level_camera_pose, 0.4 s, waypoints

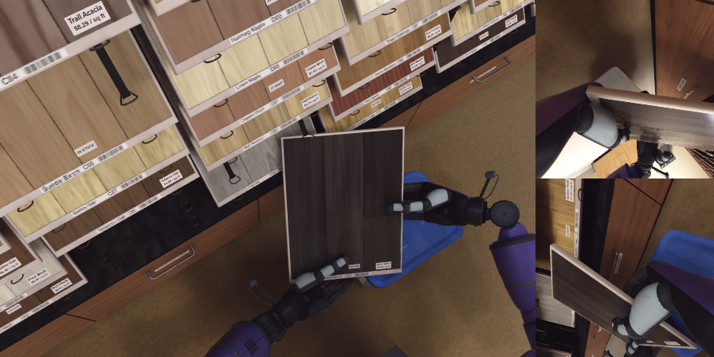R 388 1477 485, -99 -7 -15, -15 78 61, 66, tips 26 37 217, 36 128 219, 7 129 219, -21 130 213, -48 132 191. L 237 1590 322, 75 -40 53, -28 -92 -28, 18, tips 18 -72 215, 36 -113 216, 7 -120 225, -21 -136 213, -48 -143 191. Camera 1899, 0 93 36, 100 0 0
R597869371401493485485578561066t500500500i500500500m500500500r500500500l500500500 L559898330575460553472408472018t500500500i500500500m500500500r500500500l500500500

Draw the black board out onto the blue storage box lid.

R588870371402491483482578561052t500505500i500491500m500489500r500491500l500492500 L559896331575459552468409473003t512477491m500525491r499505500l500501500
